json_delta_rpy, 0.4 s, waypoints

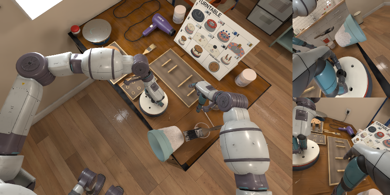R 865 -249 868, -12 12 -99, 74 68 0, 85, tips 21 -14 152, 21 130 153, 9 54 93. L 760 -60 819, 0 -1 -100, 22 98 0, 14, tips 26 -33 133, 27 -79 136, 8 -56 78. Base. Camera 481 -184 1695, 29 18 -94, 51 -86 -1

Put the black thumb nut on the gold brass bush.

{"right": {"position": {"x": 0.5, "y": -0.2, "z": -0.6}, "thumb": {"thumb_x": 0.1, "thumb_y": 0.3, "thumb_z": 0.6}, "index": {"index_x": 0.1, "index_y": 0.2, "index_z": -0.1}, "middle": {"middle_x": 0.0, "middle_y": 0.0, "middle_z": 0.1}}, "left": {"position": {"x": 0.3, "y": -0.8, "z": -1.9}, "rotation": {"roll": 0.1, "pitch": 0.2, "yaw": 0.0}, "grip": 0.22, "thumb": {"thumb_x": -1.8, "thumb_y": 10.0, "thumb_z": 1.0}, "index": {"index_x": -2.0, "index_y": -11.8, "index_z": -1.0}, "middle": {"middle_x": 0.0, "middle_y": 1.0, "middle_z": 6.0}}, "base": {"forward": 0.0, "left": 0.1, "turn_left": 0.0}}
